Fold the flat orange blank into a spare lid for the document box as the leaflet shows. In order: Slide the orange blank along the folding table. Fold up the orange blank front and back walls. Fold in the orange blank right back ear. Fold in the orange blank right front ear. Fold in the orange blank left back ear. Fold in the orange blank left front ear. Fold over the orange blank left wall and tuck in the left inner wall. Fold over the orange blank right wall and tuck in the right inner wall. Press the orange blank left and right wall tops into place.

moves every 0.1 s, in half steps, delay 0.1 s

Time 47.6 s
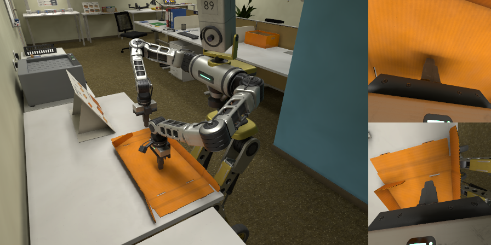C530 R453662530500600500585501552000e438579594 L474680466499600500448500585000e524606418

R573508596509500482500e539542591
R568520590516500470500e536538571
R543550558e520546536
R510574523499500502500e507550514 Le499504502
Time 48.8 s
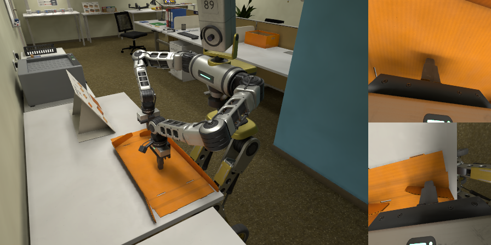C530 R454678536500600500585500552000e438596597 L474680465499600500448500585000e524606418

R581500453e486514423
R588494479e491508441
R544470492 L502506501
R490444492 L502498501
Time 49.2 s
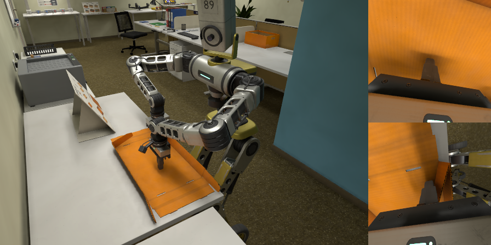C530 R469678522500600500585500552000e434599579 L474680465499600500448500585000e524606418

R473438483 L502476501
R478448470 L501448498
R478470448 L498426488499500502500
R472490431 L494420472498500506500
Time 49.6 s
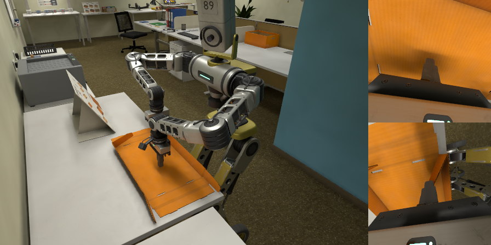C530 R466666518500600500585500552000e434592579 L474675465500600500448500585000e525603417

R468500423 L484446433497500507500
R468504425 L474480397495500507500
R469520432 L471498379496500505500
R476536443e506516453 L472500377495500507500
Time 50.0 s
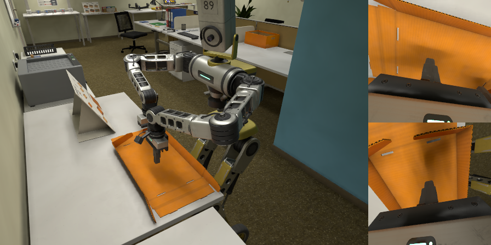C530 R460665502500600501585500552000e434593566 L471663452495600497448500585000e532596412

R487550469 L472500377494500509500
R496556490 L469500378494500509500
R500556500 L469500378495500507500
R499550502 L471502383495500507500
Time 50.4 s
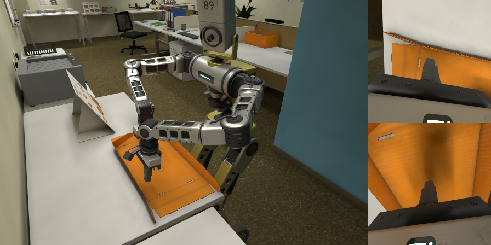C530 R457675494500600501585499552000e435598559 L465663425490599494448500585000e539596409

R499532502 L479512408495500507500
L486518438
L490516470
L495508491
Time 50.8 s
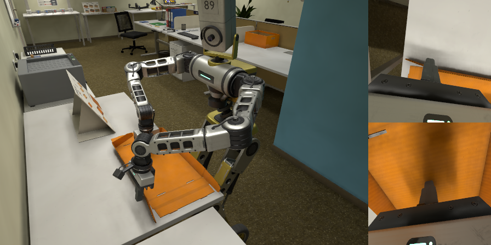C530 R457680494500600500585500552000e435601558 L461665404486599492448500585000e539598409

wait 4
L498502499
hold
hold
L496536499e494508504
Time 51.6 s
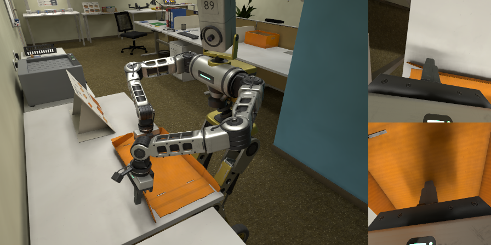C530 R457680494500600500585500552000e435601558 L460666403485599491448500585000e539598409

L503566497
L542562502505498493500
L579538512510498485500
L587522537512500481500
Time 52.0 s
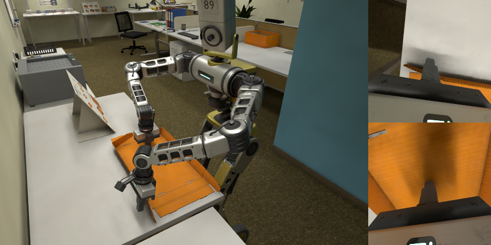C530 R457680494500600500585500552000e435600558 L464675403488599493447500585000e540602409

L573516566512500481500
L546512594508500486500
L520506607
L481504600
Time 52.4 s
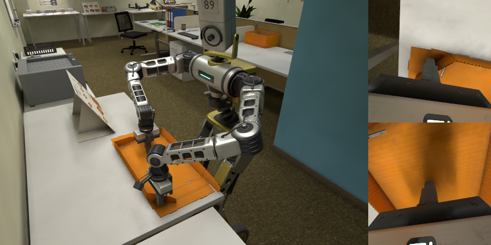C530 R457680494500600500585500552000e435600558 L479678416499600500447500585000e547602407

L445504579
L415502550e412502536
L409496524e417500540
L453470509
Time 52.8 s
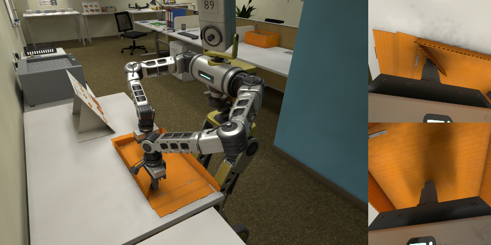C530 R457680494500600500585500552000e435601558 L469679434500600500447500585000e534603411

L507442505
L535428503
L546434508
L576460515
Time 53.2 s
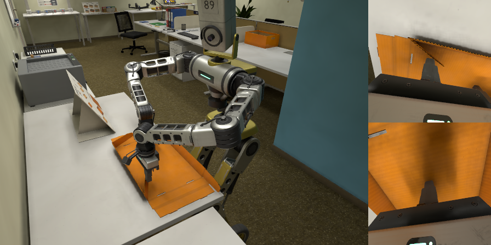C530 R457680494500600500585500552000e435600558 L467668436500600500447500585000e533599412

L606486521
L620502524
L621504525
L621504525
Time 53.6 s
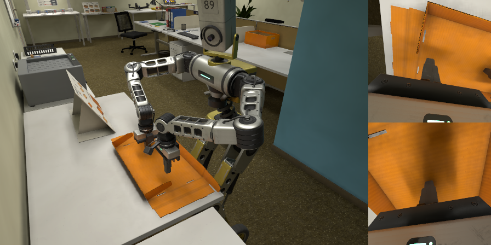C530 R457680494500600500585500552000e435600558 L487662440499600500447500585000e550596405

L621502525
L621502525e599494501
L621504525505500493500
L621508527516500481500
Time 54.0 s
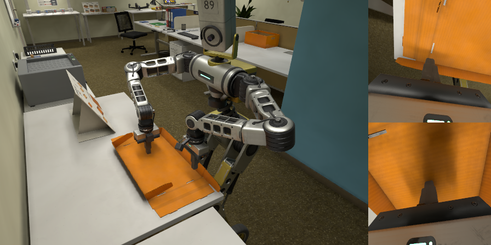C530 R457680494500600500585500552000e435600558 L514662446499600500447500585000e571595404

L613520526527500470500
L572550514
L528576500500500500500
L484566464484500517500
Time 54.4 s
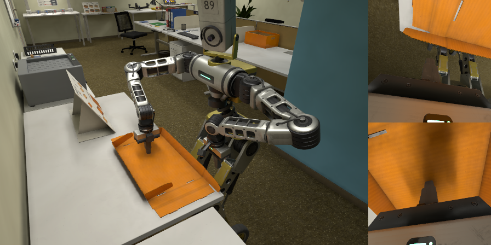C530 R457680494500600500585500552000e435601558 L536668451513598513447496585000e588596407

L450540431478500523500
L425518435485500516500
L407506463493500506500e424502480
L393506498
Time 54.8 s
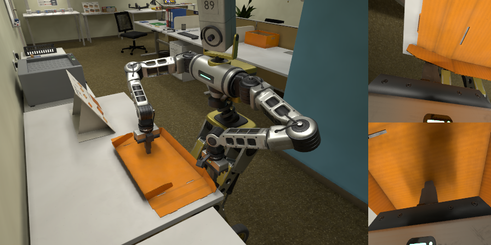C530 R457680494500600500585500552000e435601558 L528678440500600501447499585000e586599407

L390508527
L416506559
L449506583
L491504598
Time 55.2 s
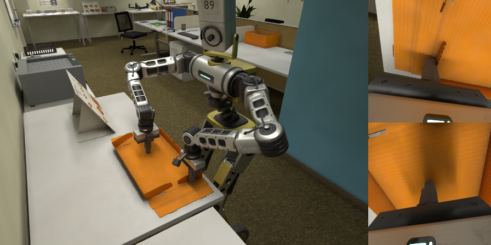C530 R456680494500600500585500552000e435600558 L507678445500600500447500585000e561601404

L519498592
L512472546
L492444493
L489430463
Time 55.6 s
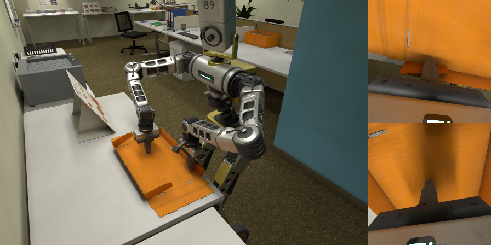C530 R457680494500600500585500552000e435600558 L507676462500600500447500585000e549605406

L499436448499500497540
L503462422493498495540
L503488396491496494539e556476494
L505500386492496493500
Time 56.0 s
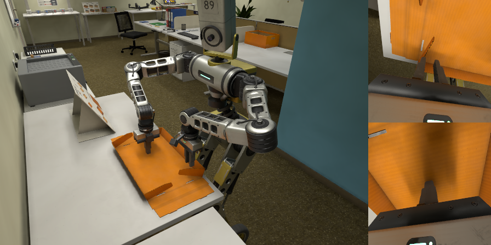C530 R457680494500600500585500552000e435600558 L506663450501600498446503584037e558597404

L506502384490496492500
L510502383490496494500
L513504387490496494500
L516520396488496493500
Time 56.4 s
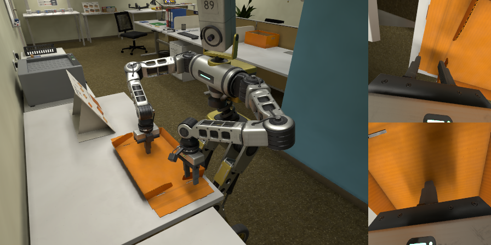C530 R457680494500600500585500552000e435600558 L508663425506599491444511582045e570594404

L514540411490498494500
L509550445491498494500
L504550480493498495500
L498532499
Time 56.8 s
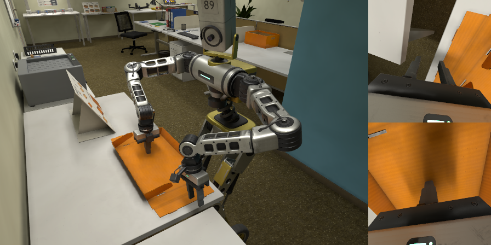C530 R457680494500600500585500552000e435600558 L511669408511598485443518580045e573596404

hold
hold
hold
L493524501
